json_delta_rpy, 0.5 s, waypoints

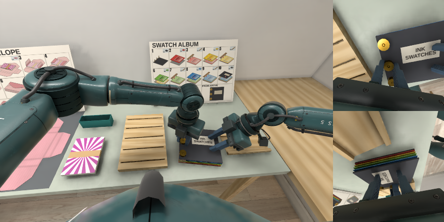R 375 -201 44, 11 57 -81, -98 19 0, 40. L 395 -94 42, 0 0 -100, -58 -81 0, 22. Base. Head -5 45. Camera 109 -6 490, 70 -6 -71, -8 -100 0

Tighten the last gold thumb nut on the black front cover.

{"right": {"position": {"x": -0.6, "y": -1.1, "z": -5.7}, "rotation": {"roll": -0.5, "pitch": 0.2, "yaw": 0.2}}, "left": {"position": {"x": 1.2, "y": -0.8, "z": -0.1}, "rotation": {"roll": 0.0, "pitch": 0.0, "yaw": -30.1}, "grip": 0.00}, "head": {"pan": 0.1, "tilt": 0.0}}
